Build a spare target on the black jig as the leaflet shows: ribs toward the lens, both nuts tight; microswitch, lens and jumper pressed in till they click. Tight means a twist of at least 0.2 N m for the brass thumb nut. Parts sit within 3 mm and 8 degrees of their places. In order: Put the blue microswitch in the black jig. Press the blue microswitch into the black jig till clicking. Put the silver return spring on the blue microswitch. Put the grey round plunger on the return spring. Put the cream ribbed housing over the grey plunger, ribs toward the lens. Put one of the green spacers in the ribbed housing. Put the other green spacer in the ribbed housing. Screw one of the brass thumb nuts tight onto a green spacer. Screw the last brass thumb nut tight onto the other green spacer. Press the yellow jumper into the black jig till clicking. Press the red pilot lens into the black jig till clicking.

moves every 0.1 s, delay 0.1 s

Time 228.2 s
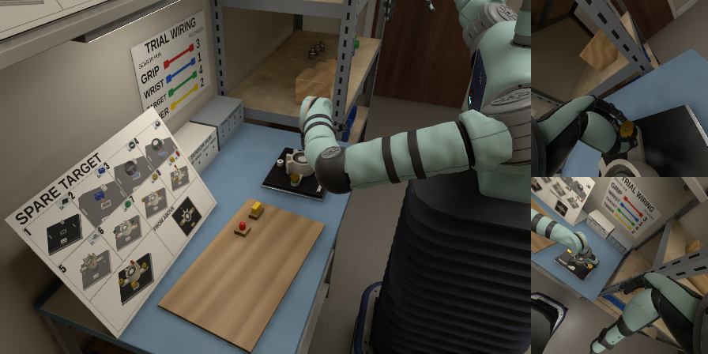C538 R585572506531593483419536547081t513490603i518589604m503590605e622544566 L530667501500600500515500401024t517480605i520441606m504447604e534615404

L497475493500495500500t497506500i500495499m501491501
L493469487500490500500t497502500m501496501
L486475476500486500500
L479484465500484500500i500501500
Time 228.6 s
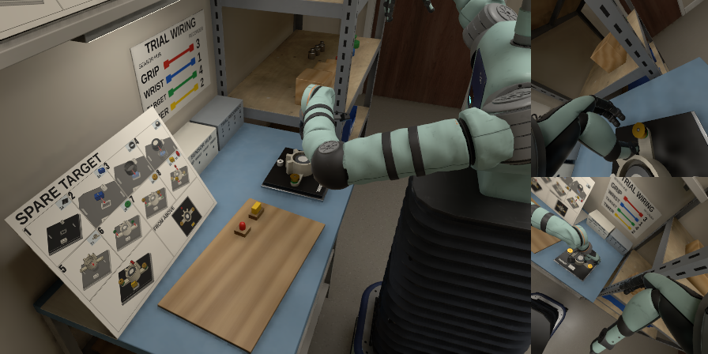C538 R585572507531593483419536547081t513490603i518589604m503590605e622544566 L528658498500600500523500403039t514487604i520435605m505436605e532611401

L475491459500483499500t499499500
L474495459500482499500
L475497459500482500500
L476497460499483500500
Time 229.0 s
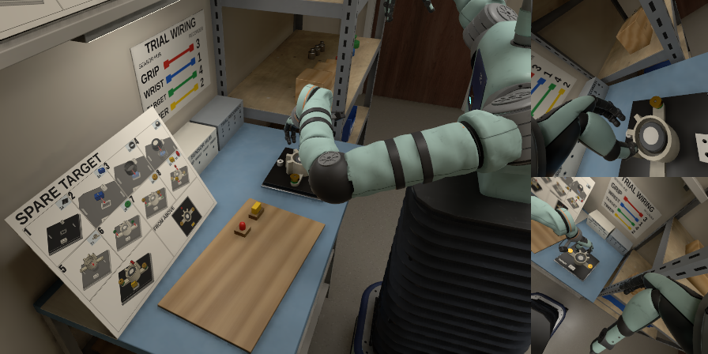C538 R585572506531593483419536547081t513490603i518589604m503590605e622544566 L516653480501600501550501414037t513486604i520436605m505436605e530608383

L476498460499483500500
L476499461500482500500
L476500460500482500500
L476501460499482500500
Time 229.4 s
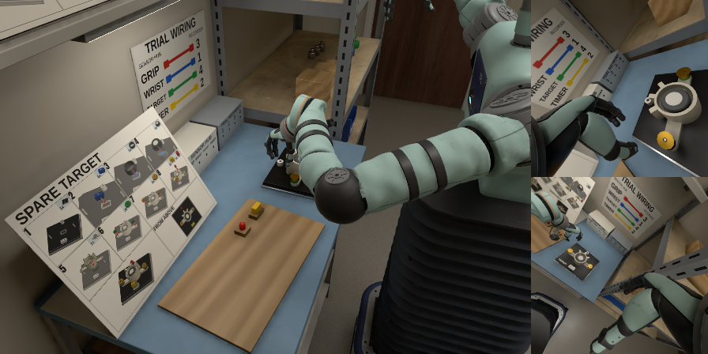C538 R585572506531593483419536547081t513490603i518589604m503590605e622544566 L505653462501600501571501430037t513486604i520436605m505436605e532606370

L477501461499483500500
L478503462500484500500
L480506467500487500500
L484510473499491500500
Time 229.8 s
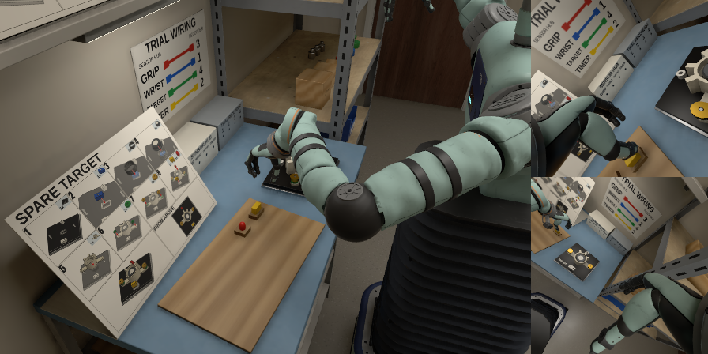C538 R585572506531593483419536547081t513490603i518589604m503590605e622544566 L495655446501600501587500450037t513486604i520436605m505436605e535605360

L491514484499495500500
L497516494
L500509499
L501502500
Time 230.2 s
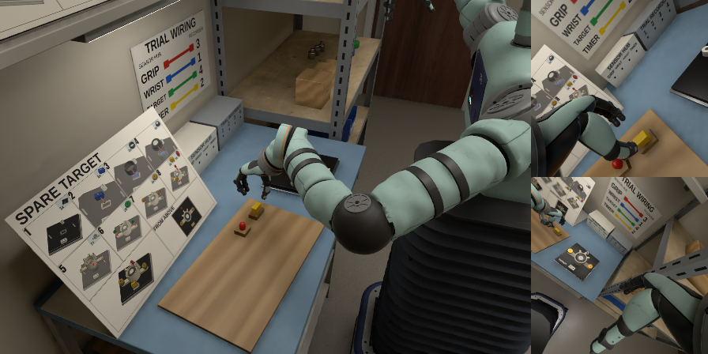C538 R585572506531593483419536547081t513490603i518589604m503590605e622544566 L491661440501600501590499456037t513486604i520436605m505436605e537608359

L502499500
hold
hold
hold
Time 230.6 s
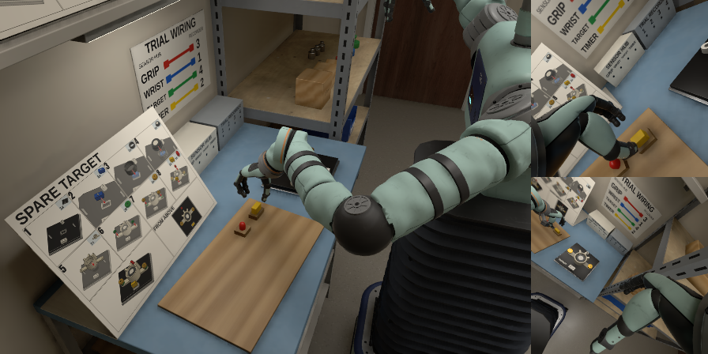C538 R585572506531593483419536547081t513490603i518589604m503590605e622544566 L492661440501600501590499456037t513486604i520436605m505436605e537608359

hold
L501498501
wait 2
L501499500
hold
L501502500t500499500i500501500m501501500
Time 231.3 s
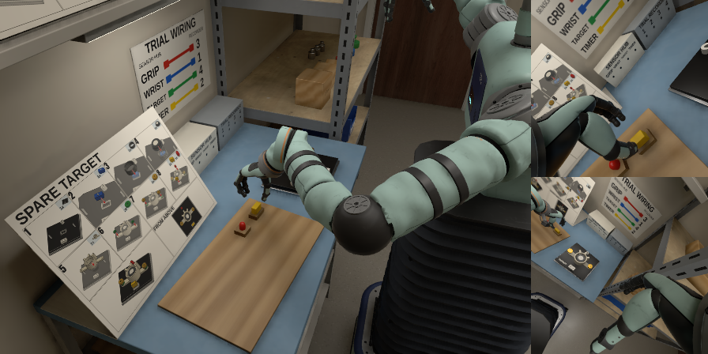C538 R585572506531593483419536547081t513490603i518589604m503590605e622544566 L492661440501600501590499456037t513486604i520436605m505436605e537608359

L501508500t500492499i500503500m500504499
L502512499t500498500i500502500m500502500
L502513499t500495500i500502500m500503500
L501513500t501485497i499508499m500508498
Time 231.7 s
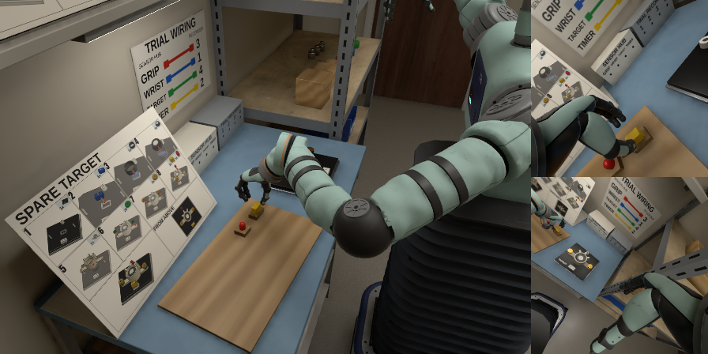C538 R585572506531593483419536547081t513490603i518589604m503590605e622544566 L492666440501600501590499456031t513482604i520438605m505439605e537610359

L500511500t500498500i500502500m500502500
L501507500t500503500m500499500
Lt499508502i501497501
hold
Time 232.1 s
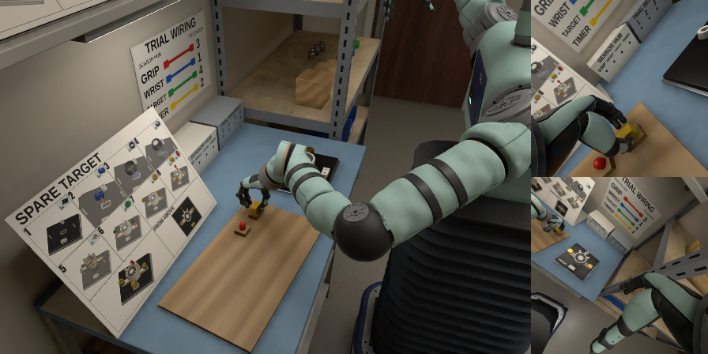C538 R585572506531593483419536547081t513490603i518589604m503590605e622544566 L492670440501600501590499456027t513480604i520440605m505440605e538613360

hold
Lt500495500i500506500m500504501
Lt500493500
Li500507500m500505500
Lt500495500i500506500m500506500
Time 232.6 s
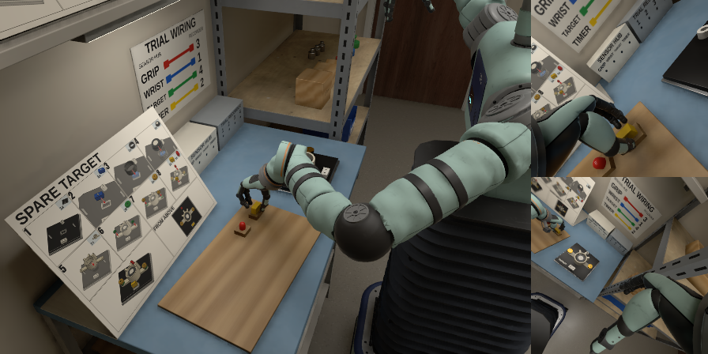C538 R585572506531593483419536547081t513490603i518589604m503590605e622544566 L492670440501600501590499456021t513477605i520444606m505443606e538613360

Lt500495500i500506500m500506500
Lt500495500i500507500m500505500
Lt500495500i500507500m500506500
Lt500500499i500502499m500506499
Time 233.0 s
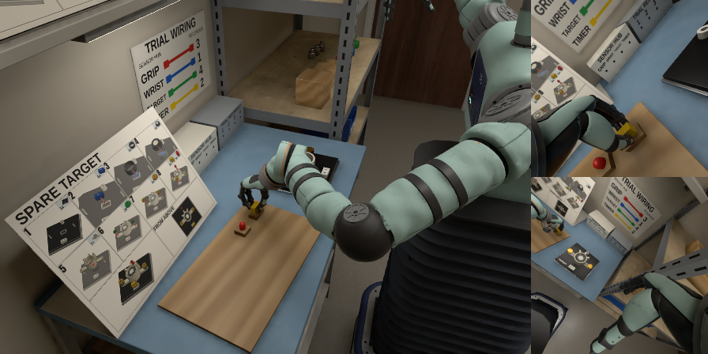C538 R585572506531593483419536547081t513490603i518589604m503590605e622544566 L492670440501600501590499456012t513474605i521450606m505449606e538613360

L500497500t500496499i499504499m500501499
L501494500t501489497i499506498m500502498
L501490499t502482494i498508497m500504497
L501486499t502479493i498510496m500508497
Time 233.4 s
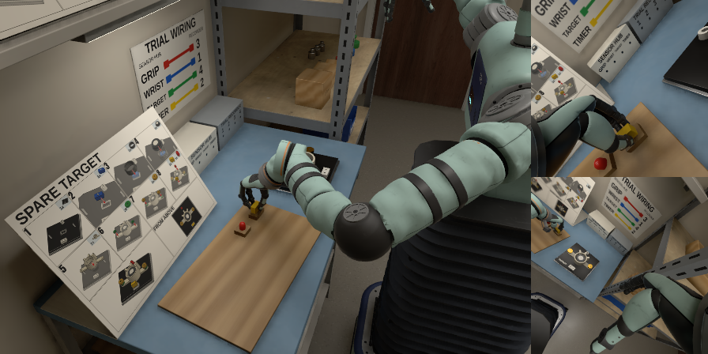C538 R585572506531593483419536547081t513490603i518589604m503590605e622544566 L492669440501600501590499456010t512474605i521452606m505450605e538612360

L507482503e496490500
L516477511t503482493e494490504
L527478520500499500500m499508496e494496511
L537485528500498500500t503482494e494503520
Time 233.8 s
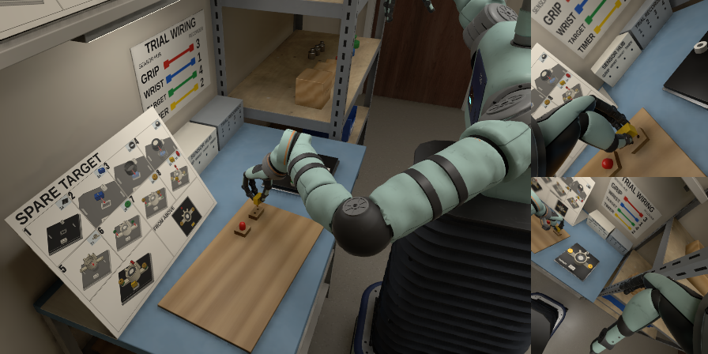C538 R585572506531593483419536547081t513490603i518589604m503590605e622544566 L496661443501600501590500456009t512472605i521452606m506450606e536609361

L542491534500497500500e493509528
L543494536500497500500e493511534
L543496535500498500500
L542496533500498500500
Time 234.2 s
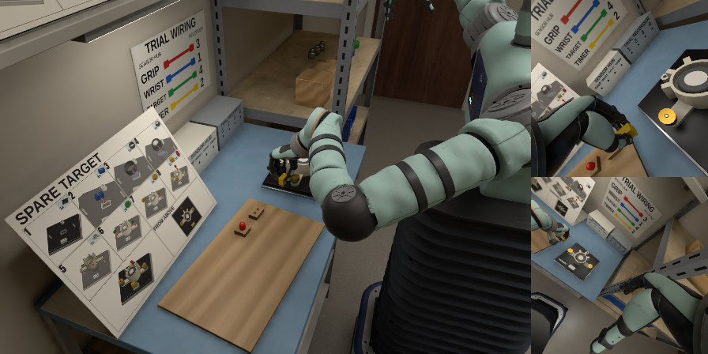C538 R585572506531593483419536547081t513490603i518589604m503590605e622544566 L512658456500600501591500459009t512473605i521452606m506450605e534612371

L542498530500498499500
L542499530500498500500
L539501527500498500500
L533504523t504481493
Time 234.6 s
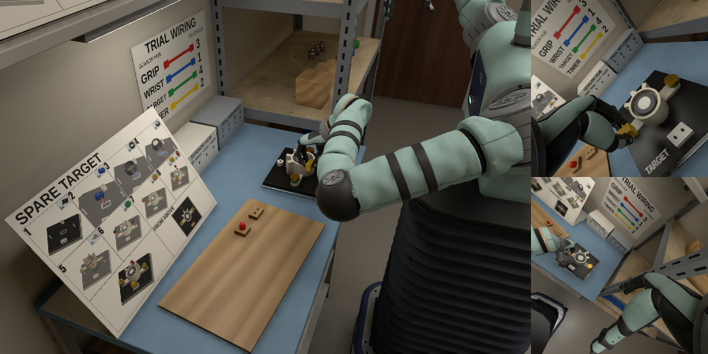C538 R585572506531593483419536547081t513490603i518589604m503590605e622544566 L532658472500600501593500463009t512473605i521452606m506450605e534619392

L524508517
L514512509500500500500
L506511502
L502505499
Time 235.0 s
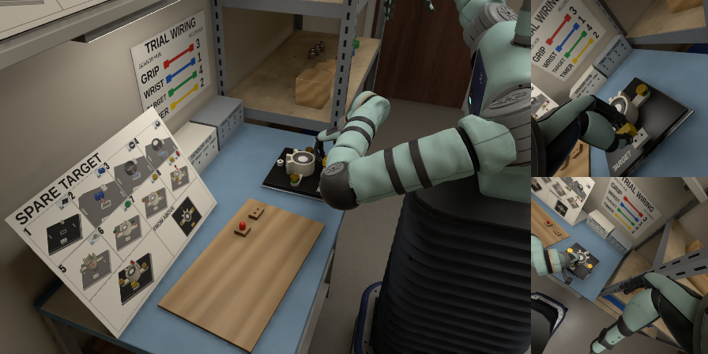C538 R585572507531593483419536547081t513490603i518589604m503590605e622544566 L540662479500600501593500464009t513473605i521452606m506450605e537623399

hold
hold
hold
L500499499500498501500
L500499499501494503500
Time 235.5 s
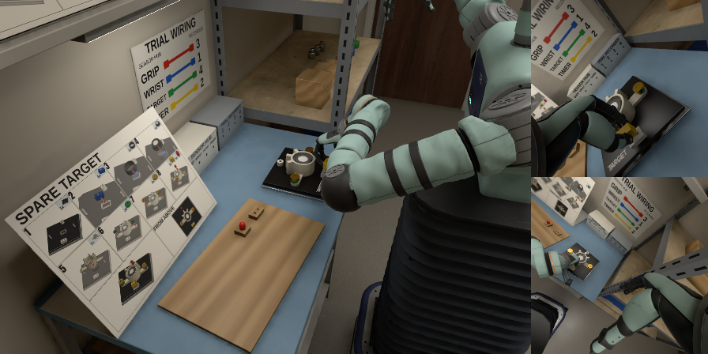C538 R585572506531593483419536547081t513490603i518589604m503590605e622544566 L540663479501600501593500463009t513472605i521452606m506450605e537623399

L500500499501492505500
L499501499500492505500e504504508
L500500499500493504500
L501499499
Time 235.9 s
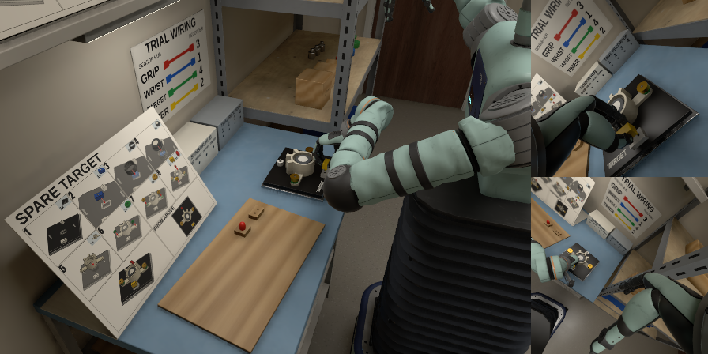C538 R585572506531593483419536547081t513490603i518589604m503590605e622544566 L540664479495600501596505473009t513473605i521452606m506450605e539625402

hold
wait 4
L501499498
hold
hold
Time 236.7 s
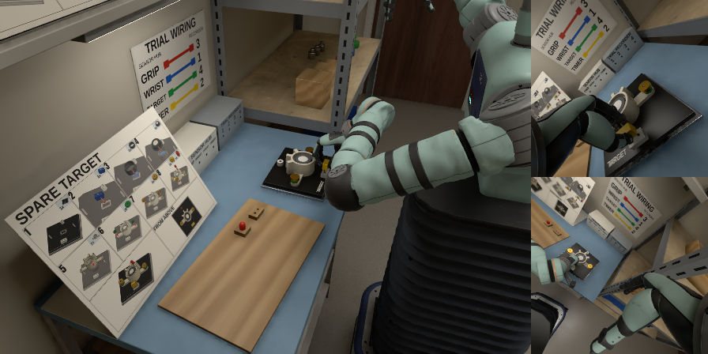C538 R585572506531593483419536547081t513490603i518589604m503590605e622544566 L540664479493600501597507476009t513473605i521452606m506450605e539626402

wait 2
L501498499501501501500t505481493
L501499500501502502500
L501500499
L501500499500500500500
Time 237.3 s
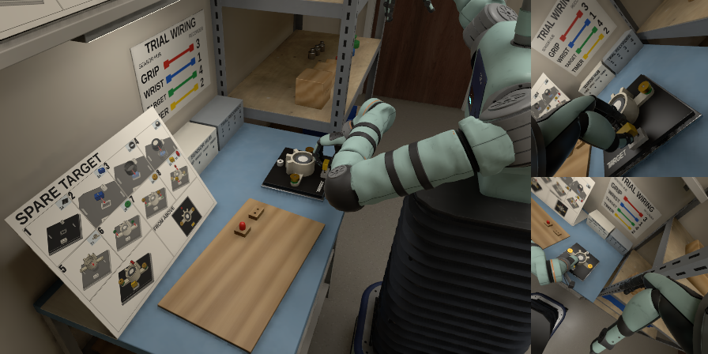C538 R585572506531593483419536547081t513490603i518589604m503590605e622544566 L540664479491600502596509474009t514473605i521452606m506451605e539626402

L501501499
L501502499
L501503499t501486495i497510497
L501498499
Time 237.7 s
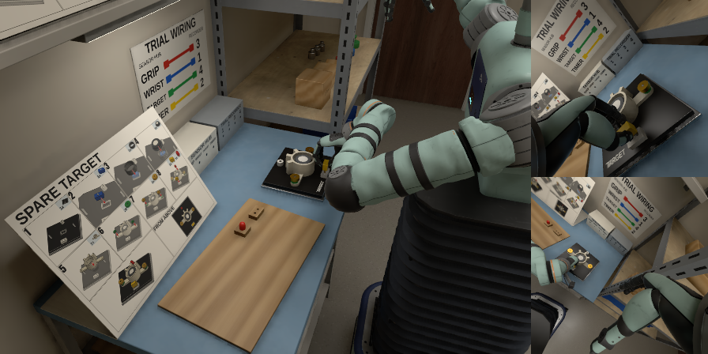C538 R585572506531593483419535547081t513490603i518589604m503590605e622544566 L540665479491600502596509475005t515469604i521452606m506452604e540626402

hold
hold
Lt499484494
hold
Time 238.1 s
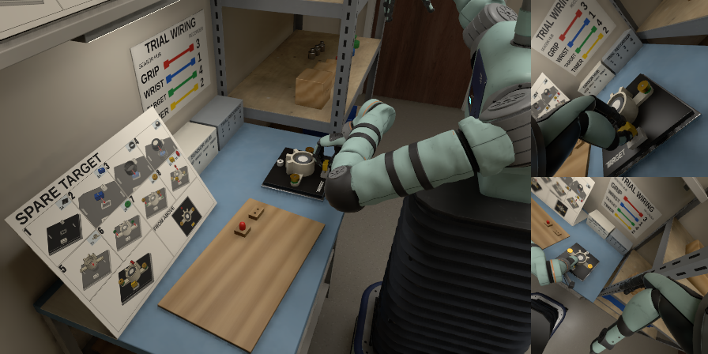C538 R584572507531593483419536547081t513490603i518589604m503590605e622544566 L540665479492600502596508475003t515469604i520453606m506452604e539626402

Lm499506497
L501498499501501501500t501484494m499507497
L501498499501503501500
L501498498501505501500
